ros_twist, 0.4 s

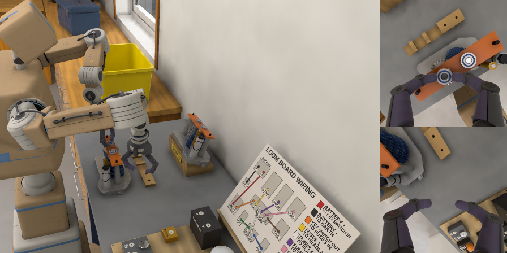R 364 -216 1021, 3 4 -100, 79 -61 0, 42, tips 0 -30 130, 0 29 130. L 306 32 1000, 21 -16 -96, -51 -86 3, 25, tips 0 22 131, 0 -19 131. Base. Camera 83 -1253 1865, 36 78 -51, 92 -38 7

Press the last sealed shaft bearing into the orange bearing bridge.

right_twist: {linear: {x: 0.000, y: 0.000, z: 0.000}, angular: {x: 0.00, y: 0.00, z: 0.00}}
right_gripper: {position: 0.043}
right_thumb: {thumb_x: 0.000, thumb_y: 0.000, thumb_z: 0.000}
right_index: {index_x: 0.000, index_y: 0.000, index_z: 0.000}
left_twist: {linear: {x: 0.000, y: 0.000, z: -0.015}, angular: {x: 0.00, y: 0.00, z: 0.00}}
left_gripper: {position: 0.010}
left_thumb: {thumb_x: 0.000, thumb_y: -0.005, thumb_z: -0.005}
left_index: {index_x: 0.000, index_y: 0.005, index_z: -0.003}
cmd_vel: {linear: {x: 0.000, y: 0.000}, angular: {z: 0.000}}
